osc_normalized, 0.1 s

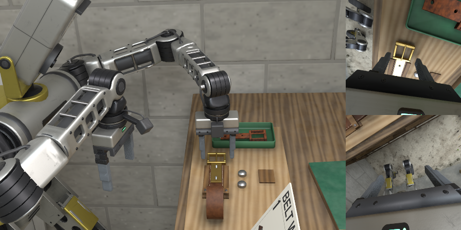R 330 -117 162, 0 0 -100, 0 -100 0, 110. L 488 156 49, 0 0 -100, 97 26 0, 66. Camera 740 -880 764, -30 82 -48, 95 31 -6

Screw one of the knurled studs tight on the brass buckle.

[0.000, 0.000, 0.000, 0.000, 0.000, 0.000, -1.00, 0.069, -0.036, 0.009, -0.001, -0.001, 0.221, 0.37]
